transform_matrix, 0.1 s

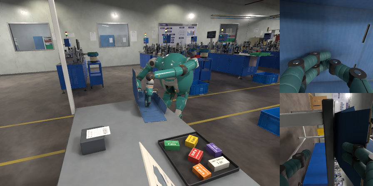R 485 -117 772, 69 72 0, 0 0 100, 60, tips 0 -39 146, 12 38 147, -12 38 147. L 713 101 817, 18 -1 -98, 67 73 12, 0, tips 0 1 142, 12 0 143, -12 -1 145. Base. Camera 1604 712 1304, -75 -58 -33, -60 80 -3
right matrix: -0.721 0.004 0.693 0.485 0.693 0.003 0.721 -0.117 0.001 1.000 -0.005 0.772; gripper: 0.060; thumb: 0.000 -0.039 0.146; index: 0.012 0.038 0.147; middle: -0.012 0.038 0.147
left matrix: -0.718 0.671 0.183 0.713 0.682 0.731 -0.008 0.101 -0.139 0.119 -0.983 0.817; gripper: 0.000; thumb: 0.000 0.001 0.142; index: 0.012 0.000 0.143; middle: -0.012 -0.001 0.145
base: 0.000 0.000 0.000

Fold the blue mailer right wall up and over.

right matrix: -0.721 0.006 0.693 0.489 0.693 0.002 0.721 -0.115 0.003 1.000 -0.005 0.786
left matrix: -0.718 0.673 0.179 0.714 0.683 0.731 -0.010 0.103 -0.137 0.115 -0.984 0.804; thumb: 0.000 -0.018 0.131; index: 0.012 0.013 0.137; middle: -0.012 0.015 0.136
